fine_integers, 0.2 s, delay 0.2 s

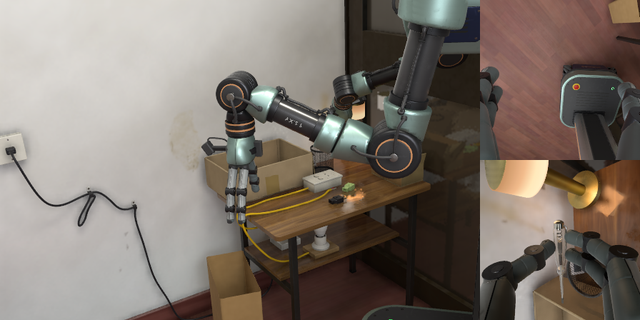R 350 -618 180, 18 -71 -68, -52 52 -68, 10, tips 0 -14 145, 12 13 146, -12 13 146. L 433 237 281, 0 0 -100, 0 -100 0, 126, tips 0 75 145, 12 -74 147, -12 -74 147. Camera 101 1259 781, 29 -89 -36, -96 -28 -8
34998,-61843,18018,8862,-26915,12283,959,0,-1371,14522,1151,1310,14589,-1151,1285,14621,43262,23721,28105,-31397,-3,-15,12610,0,7515,14544,1151,-7409,14653,-1151,-7409,14653

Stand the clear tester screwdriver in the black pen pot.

37217,-60328,20195,13740,-22546,14616,0,0,-941,14370,1152,999,14485,-1152,960,14496,43276,23721,28093,-31408,-4,-34,12610,0,7515,14544,1152,-7410,14652,-1152,-7410,14652
